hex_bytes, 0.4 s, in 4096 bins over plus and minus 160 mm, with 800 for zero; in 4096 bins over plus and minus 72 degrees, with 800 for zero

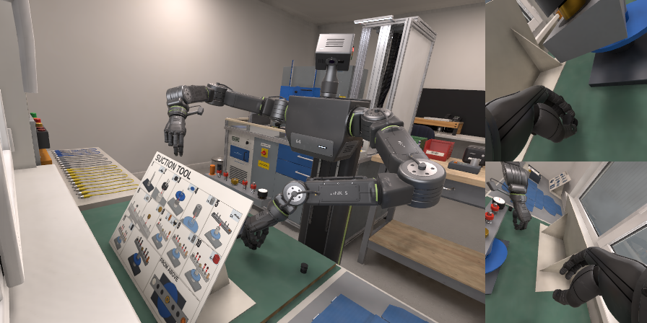R -197 211 825, 0 100 0, 13 0 -99, 26, tips 13 20 105, 20 59 106, 5 59 105, -8 34 55, -18 32 50. L 68 428 647, -1 100 0, 100 1 -1, 10, tips 12 -27 104, 21 -49 106, 5 -50 105, -8 -35 48, -18 -34 44. Base. Camera 1273, 2 27 96, 100 -8 0

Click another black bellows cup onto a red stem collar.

800800800800800800AD78008008008008008008008008008008008008008008007FC802781800800800FFF800800800800800800800800800800800800800800800800800800
